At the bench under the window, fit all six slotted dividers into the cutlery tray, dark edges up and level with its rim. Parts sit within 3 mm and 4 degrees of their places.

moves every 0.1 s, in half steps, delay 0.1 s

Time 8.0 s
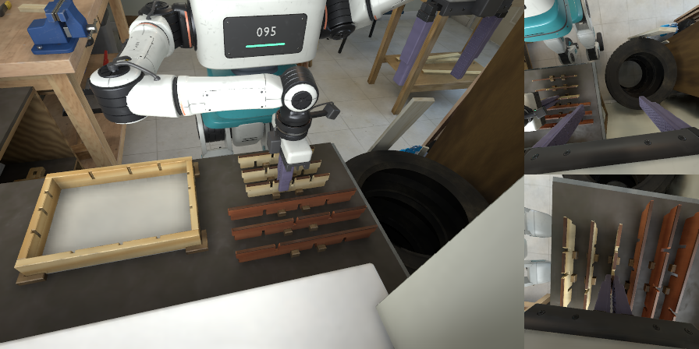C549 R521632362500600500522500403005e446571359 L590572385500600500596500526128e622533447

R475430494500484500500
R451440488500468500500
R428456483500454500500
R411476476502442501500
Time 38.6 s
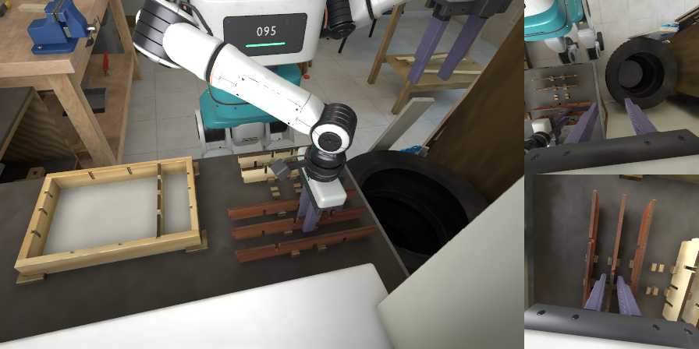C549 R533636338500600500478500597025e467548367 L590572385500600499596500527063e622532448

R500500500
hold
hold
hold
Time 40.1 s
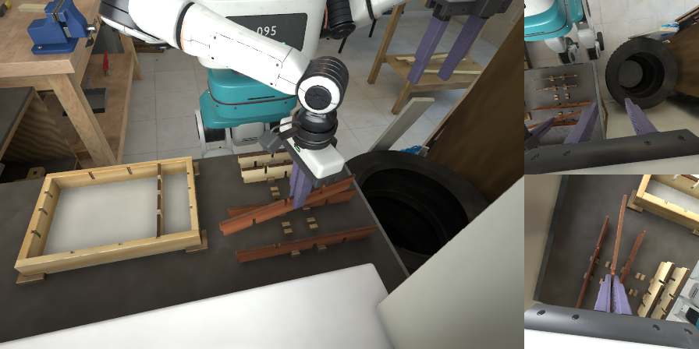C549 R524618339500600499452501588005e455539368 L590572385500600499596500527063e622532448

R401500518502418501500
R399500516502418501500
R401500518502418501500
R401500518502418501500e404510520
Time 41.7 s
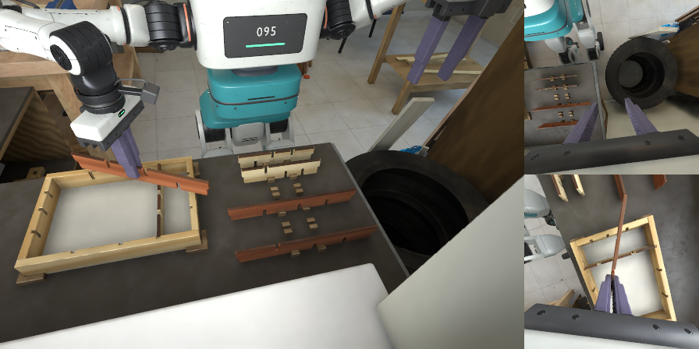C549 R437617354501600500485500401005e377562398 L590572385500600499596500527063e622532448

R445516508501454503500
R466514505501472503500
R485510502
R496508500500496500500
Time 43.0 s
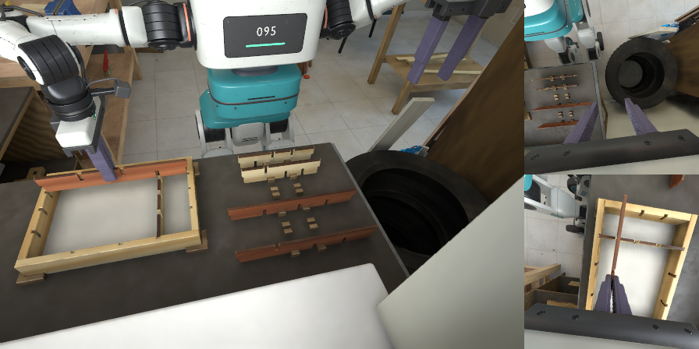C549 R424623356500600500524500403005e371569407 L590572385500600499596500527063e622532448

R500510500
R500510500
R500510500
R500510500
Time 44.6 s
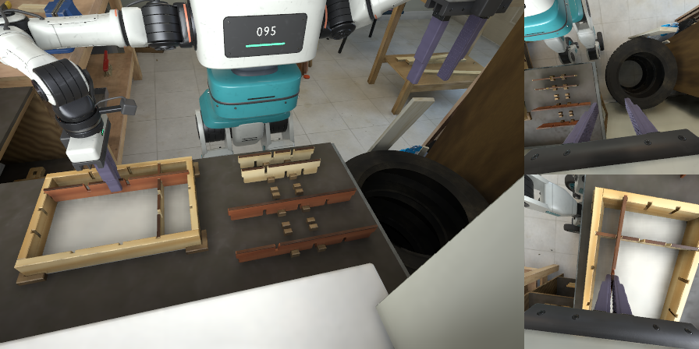C549 R424633356500600500524500403005e371571409 L590572385500600499596500527063e622532448

R500512500
R500510500
R500510500
R500512500
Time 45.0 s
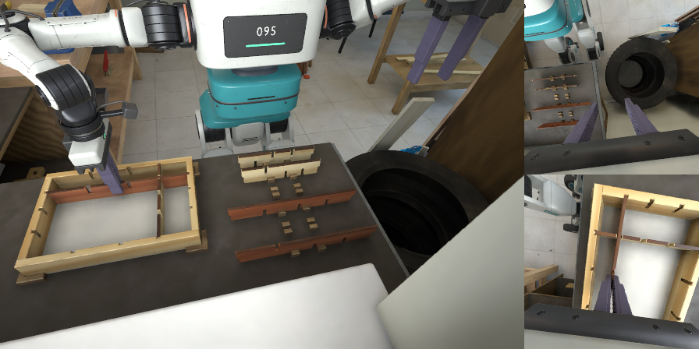C549 R424635356500600500524500403006e371572409 L590572385500600499596500527063e622532448

R500514500
R500500500
hold
hold
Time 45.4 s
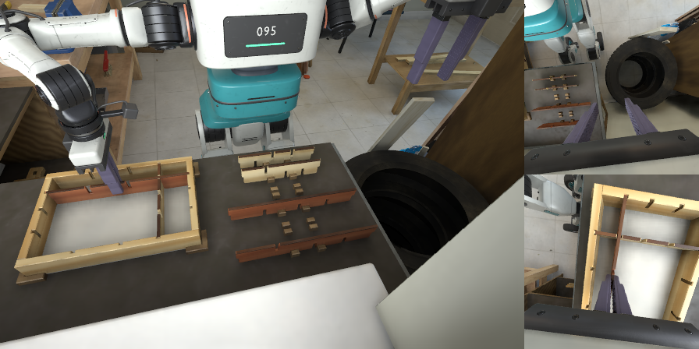C549 R424635356500600500524500403006e371572409 L590572385500600499596500527063e622532448

hold
hold
hold
R500502500500500500520
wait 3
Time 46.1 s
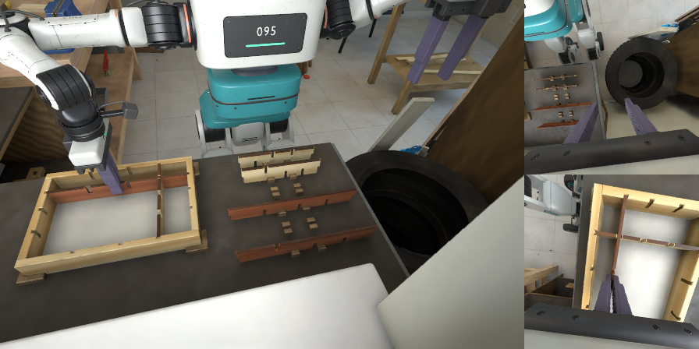C549 R424635356500600500523500403011e371572409 L590572385500600499596500527063e622532448

R500500500
hold
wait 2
R500478500
R502454501
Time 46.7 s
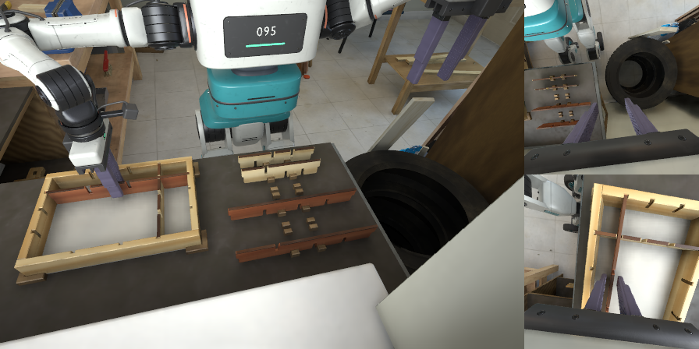C549 R424635356500600500523500403025e371572409 L590572385500600499596500527063e622532448

R512438503
R528436508
R551444516
R574458526
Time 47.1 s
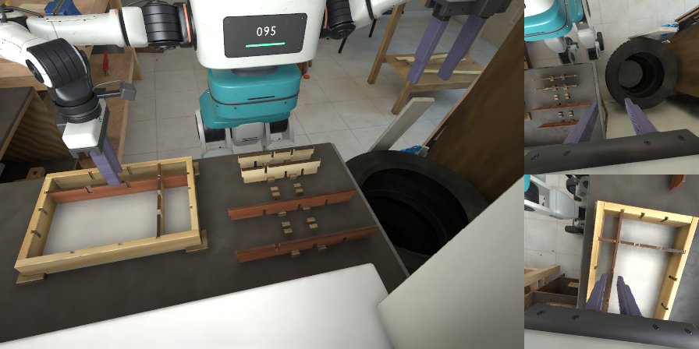C549 R427623357500600500523500403025e372569406 L590572385500600499596500527063e622532448

R596478532e533452448
R608492536e545444441
R611500538
R613502539
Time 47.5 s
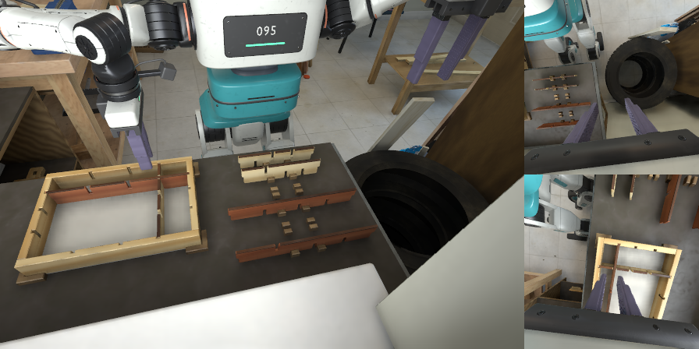C549 R447617363499600500523500403025e380559395 L590572385500600499596500527063e622532448

R614500537
R614500537e590452437
R614502537e598452444
R614500537e605458451
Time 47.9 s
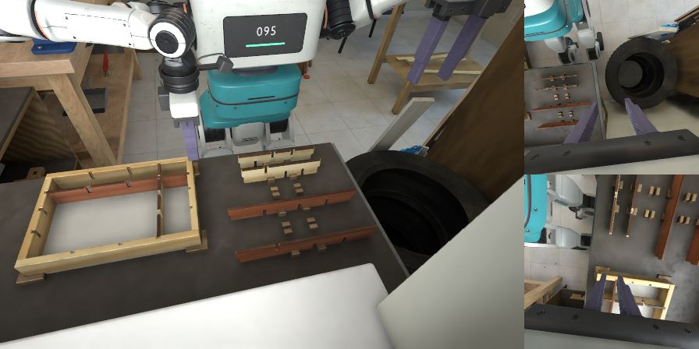C549 R471617372499600500523500403025e397547380 L590572385500600500596500527063e622532448

R614500537e612466458
R614502537e616472467
R615502535500502496500e617476477
R613504534e616482486
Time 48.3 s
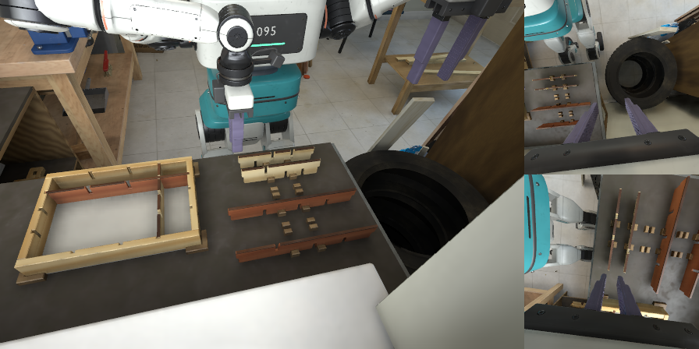C549 R492617379498600500523500403025e422539371 L590572385500600500596500527063e622532448

R603506532
R589508528
R564508519
R538508510
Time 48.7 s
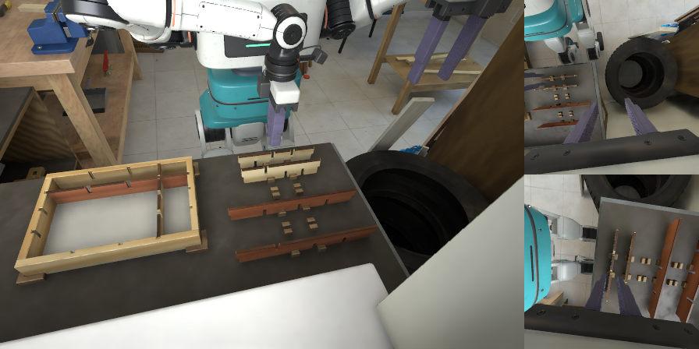C549 R517618387499600500523500403025e446536369 L590572385500600499596500527063e622532448

R519506503
R507504500
hold
R500502500500500500500
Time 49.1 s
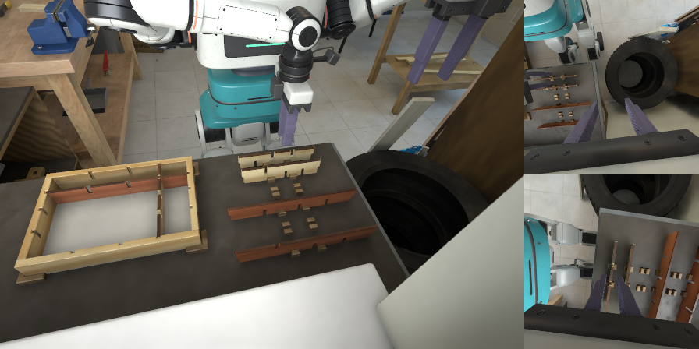C549 R522620389500600500523500403025e451537369 L590572385500600500596500527063e622532448

hold
hold
R500520500
R500542500
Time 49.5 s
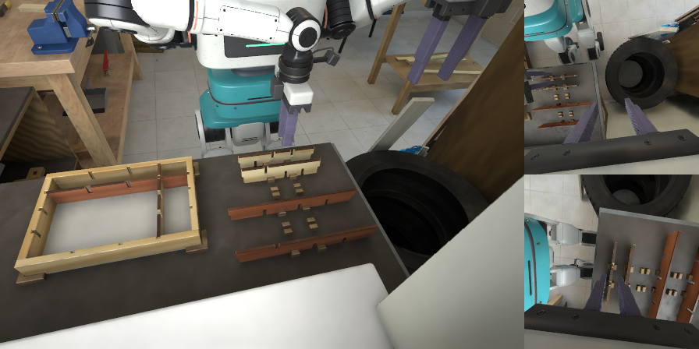C549 R522620389500600500523500403025e451537369 L590572385500600499596500527063e622532448

R500558500
R500560500
R498550499500498500500
R500534500
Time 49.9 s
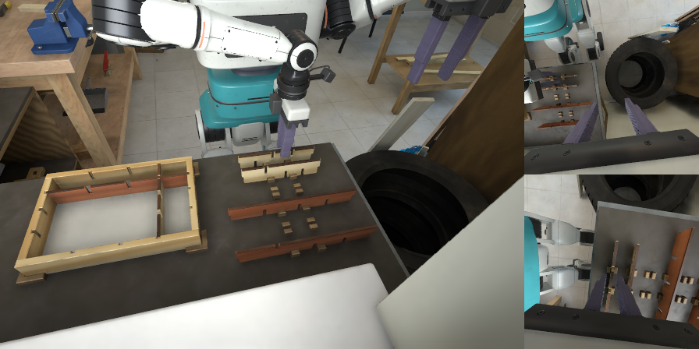C549 R522630389500600500523500403025e454542367 L590572385500600499596500527063e622532448

R500516500
hold
hold
R500500500500500500475
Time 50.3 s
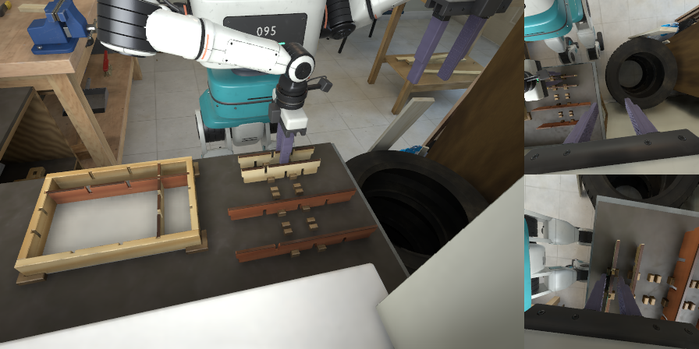C549 R522636389500600500523500403025e455544366 L590572385500600499596500527063e622532448

hold
hold
hold
hold
hold
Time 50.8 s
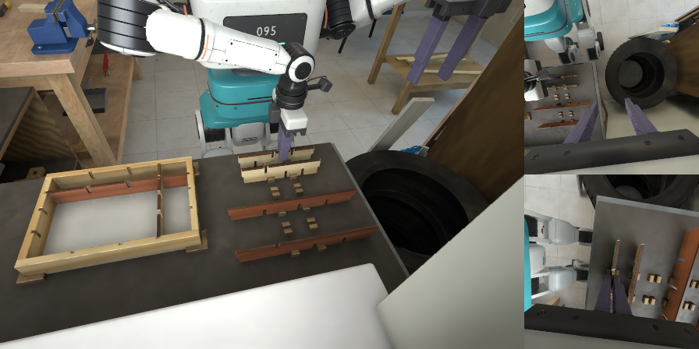C549 R522636389500600500523500403005e455544366 L590572385500600499596500527063e622532448

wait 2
R500476500
R498450499500502500500e488472511
R490434494500506500500e475464513
R478430486500512500500e459466512
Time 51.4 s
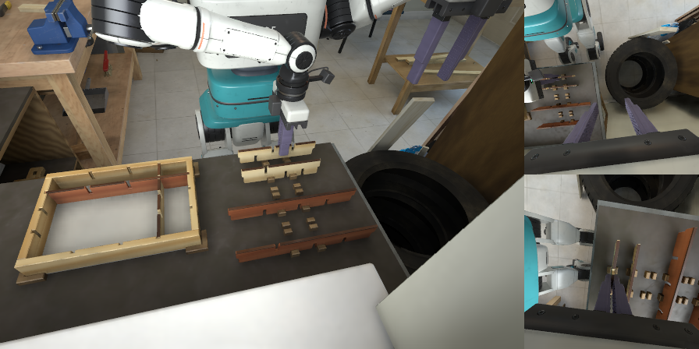C549 R522630389500600500523500403005e453541367 L590572385500600500596500527063e622532448

R455440474500524500500
R431456463500534500500
R413476454502544501500
R406492447501550503500
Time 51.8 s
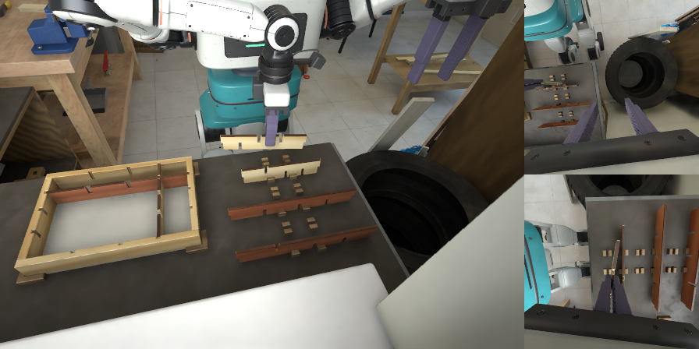C549 R510617382501600500502500400005e440536369 L590572385500600499596500527063e622532448

R401500444501552503500e399506521
R401500444499550502500e402508528
R400500445499550502500e404516531
R400500445499552502500e412522534
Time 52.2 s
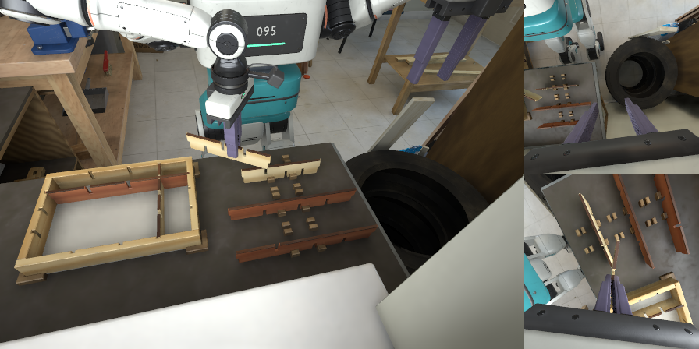C549 R489617370501600500464501407005e417537373 L590572385500600499596500527063e622532448

R401500444499552502500e417526537
R399500443499552502500e425528540
R399500443501552503500e435528539
R399500443501552503500
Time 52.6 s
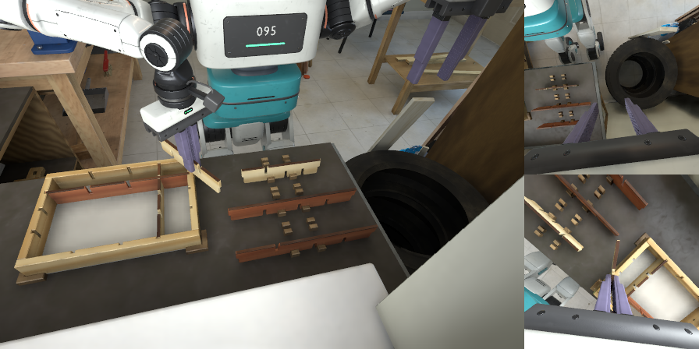C549 R467617358501600500430501428005e397543382 L590572385500600499596500527063e622532448

R399504443498552503500
R401506444498550503500
R410510447499546502500
R424514456499540502500
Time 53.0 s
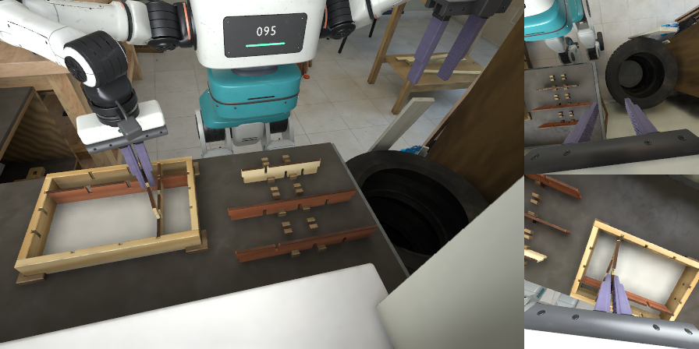C549 R445618346501600500409501460005e385551390 L590572385500600499596500527063e622532448

R445516467499528502500e488512511
R468514480499516502500
R486510489499508502500
R495508497
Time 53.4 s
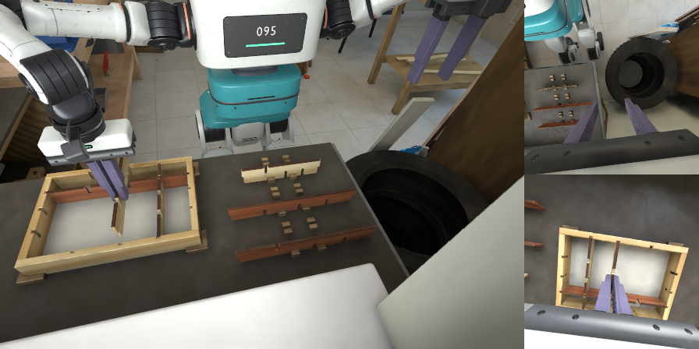C549 R436620340501600500403501476005e382555393 L590572385500600499596500527063e622532448

hold
hold
hold
R500502500
R499504497500498500500
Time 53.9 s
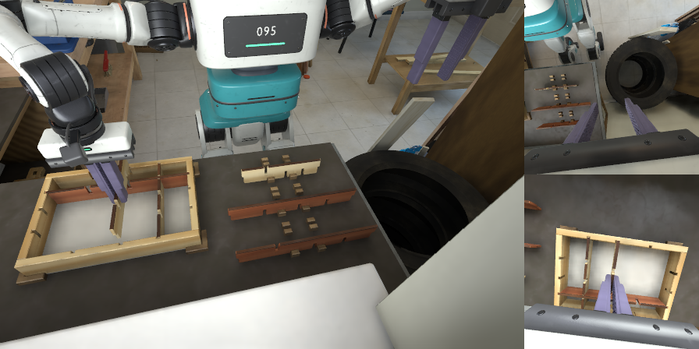C549 R435622340500600500403500478005e382555393 L590572385500600499596500527063e622532448

R499508497
R500510500
R500510500
R500510500
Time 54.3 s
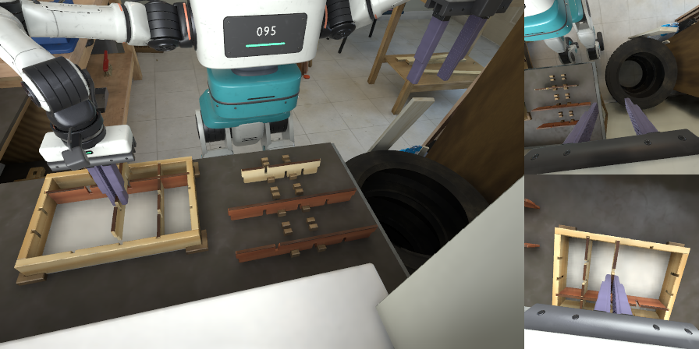C549 R435623340500600500403500477005e382556393 L590572385500600499596500527063e622532448

R500512500
R500512500
R500510500
R500510500
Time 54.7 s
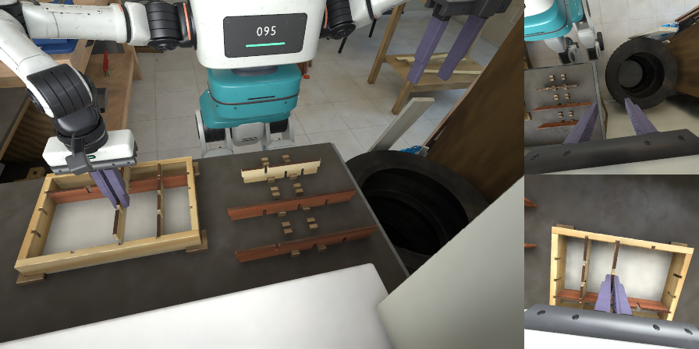C549 R435626340500600500403500477005e382556393 L590572385500600499596500527063e622532448

R500510500
R500510500
R500510500
R500510500
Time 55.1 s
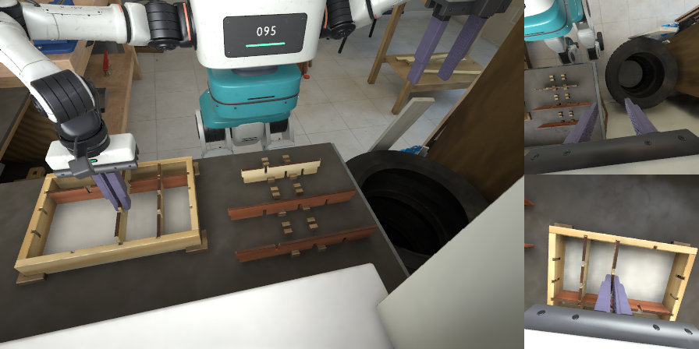C549 R435628340500600500403500477005e381557393 L590572385500600499596500527063e622532448

R500510500e499512497
R500510500e497518498
R500512500
R500510500
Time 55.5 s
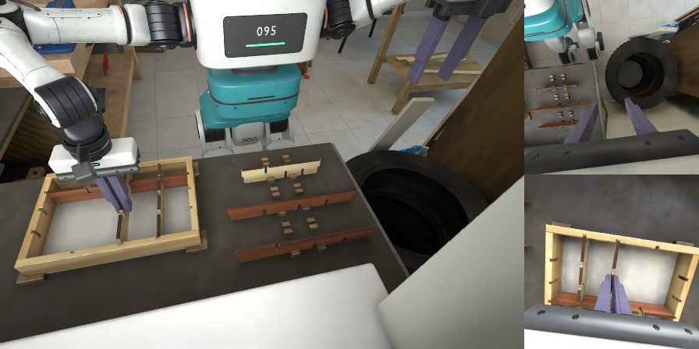C549 R435630340500600500403500477005e381559392 L590572385500600499596500527063e622532448

R500510500
R500510500
R500512500
R500512500
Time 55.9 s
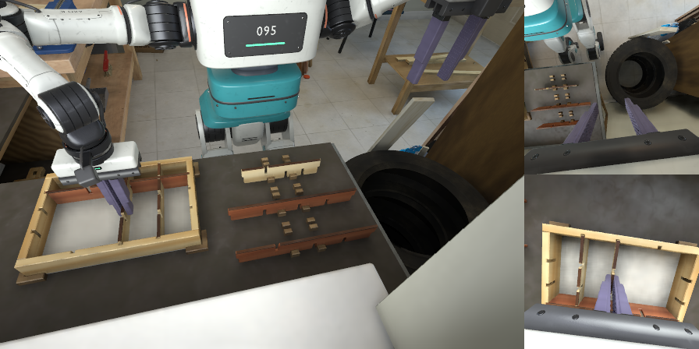C549 R435633340500600500403500477005e381560392 L590572385500600499596500527063e622532448

R500510500
R500510500
R500510500
R499512502
